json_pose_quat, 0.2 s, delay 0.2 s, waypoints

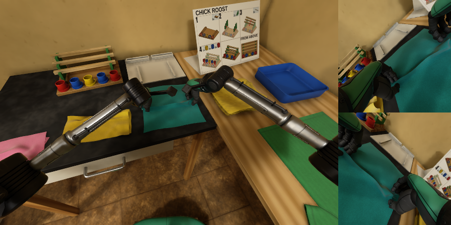R 601 -129 816, 4 1 -100, 94 33 4, 23, tips 15 27 124, 21 64 125, 4 67 125, -12 65 121, -28 67 109. L 564 62 814, 4 1 -100, -99 -9 -4, 7, tips 16 -37 121, 21 -57 123, 4 -61 124, -12 -60 122, -28 -63 109. Base. Head -3 42. Camera 141 -4 1280, 64 -4 -76, -5 -100 1
{"right": {"position": [0.601, -0.129, 0.816], "rotation": [0.014, 0.580, 0.815, 0.015], "gripper": 0.023, "thumb": [0.015, 0.027, 0.124], "index": [0.021, 0.064, 0.125], "middle": [0.004, 0.067, 0.125], "ring": [-0.012, 0.065, 0.121], "little": [-0.028, 0.067, 0.109]}, "left": {"position": [0.564, 0.062, 0.814], "rotation": [0.019, -0.739, 0.673, -0.013], "gripper": 0.007, "thumb": [0.016, -0.037, 0.121], "index": [0.021, -0.057, 0.123], "middle": [0.004, -0.061, 0.124], "ring": [-0.012, -0.060, 0.122], "little": [-0.028, -0.063, 0.109]}, "base": [0.000, 0.000, 0.000], "head": [-0.052, 0.733]}

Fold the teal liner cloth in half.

{"right": {"position": [0.602, -0.129, 0.814], "rotation": [0.015, 0.579, 0.815, 0.016], "gripper": 0.003, "thumb": [0.016, 0.040, 0.122], "index": [0.021, 0.056, 0.123], "middle": [0.004, 0.061, 0.123], "ring": [-0.012, 0.058, 0.122], "little": [-0.028, 0.060, 0.109]}, "left": {"position": [0.565, 0.062, 0.813], "rotation": [0.017, -0.739, 0.673, -0.009], "gripper": 0.008, "thumb": [0.015, -0.034, 0.122], "index": [0.021, -0.056, 0.124], "middle": [0.004, -0.058, 0.125], "ring": [-0.012, -0.054, 0.122], "little": [-0.027, -0.056, 0.109]}, "head": [-0.060, 0.730]}
